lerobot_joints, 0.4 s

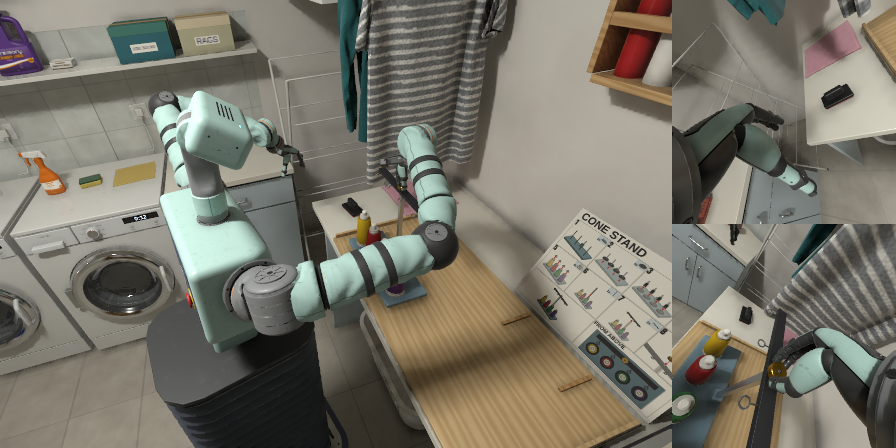R joints 93 39 -58 81 114 -82 28, 537 14 317, 0 1 -100, 53 85 1, 17, tips 11 24 104, 21 53 106, 5 55 105. L joints 28 127 -37 128 88 -47 79, 382 443 227, 0 0 -100, -94 -34 1, 81, tips 13 10 103, 18 -89 104, 3 -90 105. Torso joints 299. Base. Camera -52 -673 861, 38 70 -60, 86 -51 -6
{"right_j1.pos": 93.2, "right_j2.pos": 38.5, "right_j3.pos": -57.5, "right_j4.pos": 81.2, "right_j5.pos": 113.5, "right_j6.pos": -82.1, "right_j7.pos": 28.5, "right_grip.pos": 21, "right_thumb_x.pos": 10.6, "right_thumb_y.pos": 23.7, "right_thumb_z.pos": 104.2, "right_index_x.pos": 20.8, "right_index_y.pos": 52.5, "right_index_z.pos": 105.6, "right_middle_x.pos": 4.8, "right_middle_y.pos": 54.7, "right_middle_z.pos": 104.8, "left_j1.pos": 27.7, "left_j2.pos": 126.6, "left_j3.pos": -36.8, "left_j4.pos": 128.4, "left_j5.pos": 88.2, "left_j6.pos": -46.8, "left_j7.pos": 78.7, "left_grip.pos": 100, "left_thumb_x.pos": 12.7, "left_thumb_y.pos": 10.4, "left_thumb_z.pos": 103.3, "left_index_x.pos": 17.8, "left_index_y.pos": -89.0, "left_index_z.pos": 104.3, "left_middle_x.pos": 3.4, "left_middle_y.pos": -89.5, "left_middle_z.pos": 105.2, "t1.pos": 298.8, "forward.pos": 0.0, "left.pos": 0.0, "turn_left.pos": 0.0}

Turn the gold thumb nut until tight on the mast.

{"right_j1.pos": 91.6, "right_j2.pos": 33.3, "right_j3.pos": -51.7, "right_j4.pos": 70.0, "right_j5.pos": 128.6, "right_j6.pos": -92.5, "right_j7.pos": 1.6, "right_grip.pos": 28, "right_thumb_x.pos": 10.8, "right_thumb_y.pos": 20.6, "right_thumb_z.pos": 104.6, "right_index_x.pos": 20.6, "right_index_y.pos": 55.1, "right_index_z.pos": 105.7, "right_middle_x.pos": 4.8, "right_middle_y.pos": 56.9, "right_middle_z.pos": 104.9, "left_j1.pos": 27.8, "left_j2.pos": 126.6, "left_j3.pos": -37.0, "left_j4.pos": 128.4, "left_j5.pos": 88.2, "left_j6.pos": -46.6, "left_j7.pos": 78.6, "left_grip.pos": 100, "left_thumb_x.pos": 12.7, "left_thumb_y.pos": 10.3, "left_thumb_z.pos": 103.3, "left_index_x.pos": 17.8, "left_index_y.pos": -89.0, "left_index_z.pos": 104.3, "left_middle_x.pos": 3.4, "left_middle_y.pos": -89.5, "left_middle_z.pos": 105.3, "t1.pos": 298.8, "forward.pos": 0.0, "left.pos": 0.0, "turn_left.pos": 0.0}
